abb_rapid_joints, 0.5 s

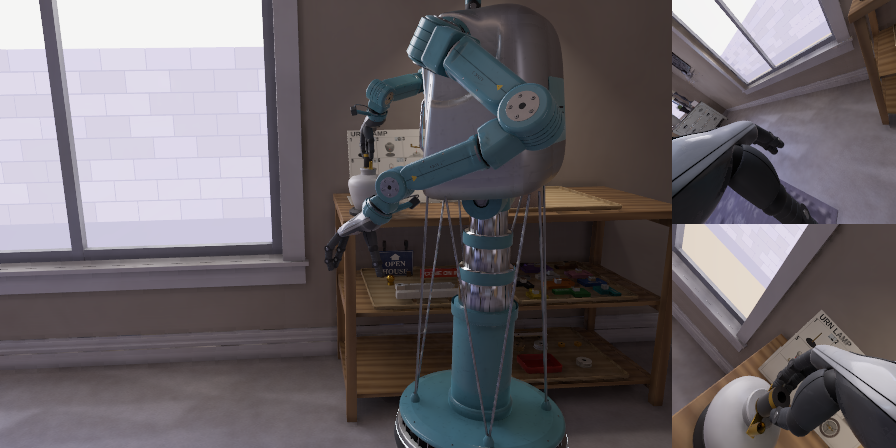R joints 89 35 -99 117 50 -105 129, 463 -189 939, 0 0 -100, 67 -74 0, 20, tips 9 28 123, 25 62 125, 7 64 126. L joints -56 22 20 126 33 -30 -4, 179 374 748, 0 0 -100, -100 0 0, 96, tips 15 12 123, 21 -106 124, 4 -106 125. Torso joints 323. Base. Camera -387 1330 1097, 53 -82 -22, -84 -54 -2
T_ROB_R: MoveAbsJ [88.9,35.2,-98.9,116.9,50.2,-105.4,129.4], vmax, fine, tool0;
T_ROB_R: g_MoveTo 19.7;
T_ROB_R: Set_thumb [9.3,28.3,123.4];
T_ROB_R: Set_index [25.3,62.4,124.9];
T_ROB_R: Set_middle [7.0,63.7,125.5];
T_ROB_L: MoveAbsJ [-56.3,22.4,20.1,125.6,33.2,-30.5,-4.1], vmax, fine, tool0;
T_ROB_L: g_MoveTo 96.0;
T_ROB_L: Set_thumb [15.1,12.0,123.1];
T_ROB_L: Set_index [21.2,-105.7,124.2];
T_ROB_L: Set_middle [4.1,-106.2,125.3];
Set_torso [323.2];
Set_base [0.0,0.0,0.0];

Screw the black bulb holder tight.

T_ROB_R: MoveAbsJ [88.8,35.3,-99.0,117.0,50.1,-105.3,129.5], vmax, fine, tool0;
T_ROB_R: g_MoveTo 30.2;
T_ROB_R: Set_thumb [8.5,22.3,123.5];
T_ROB_R: Set_index [25.5,68.5,125.1];
T_ROB_R: Set_middle [5.8,70.2,125.7];
